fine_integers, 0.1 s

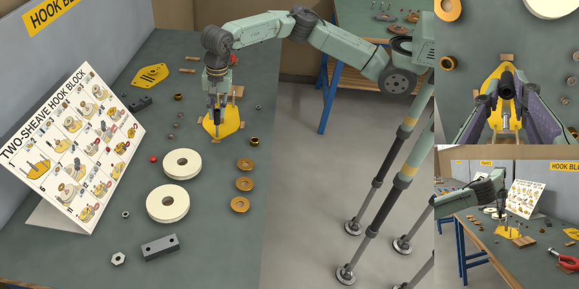R 733 308 952, 0 0 -100, 97 24 0, 19. Base. Camera 389 1082 1603, 30 -67 -68, -92 -40 0
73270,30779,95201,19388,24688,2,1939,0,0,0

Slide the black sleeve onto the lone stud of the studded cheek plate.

73270,30779,92801,19401,24686,10,854,3,1,0
